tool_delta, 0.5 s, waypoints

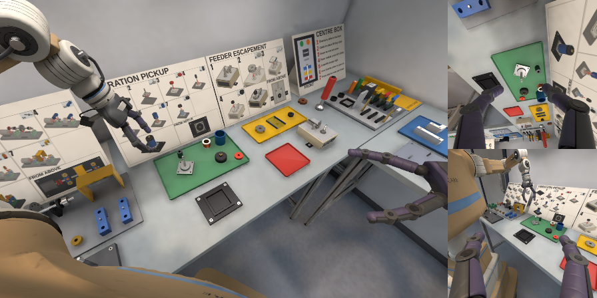R 261 288 187, -93 26 25, 27 5 96, 126, tips 0 -74 146, 0 74 147. L -220 367 380, 34 93 12, -31 -1 95, 67, tips 0 42 146, 0 -41 147. Base. Camera 549, 0 73 68, 100 0 0

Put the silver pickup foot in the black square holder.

R500500500500500500500 L474497545494520595501t500500500i500500500 B500500500
